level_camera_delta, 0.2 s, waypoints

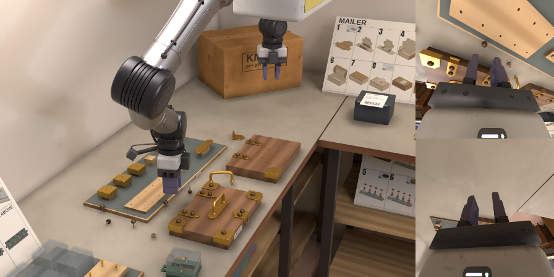R 214 701 1992, 0 100 0, 100 0 5, 30. L -99 783 1370, 0 100 0, 16 0 99, 26. Base. Camera 1648, 0 43 90, 100 1 0

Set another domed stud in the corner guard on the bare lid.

R500500500500500500500 L494509497500503500500 B500500500
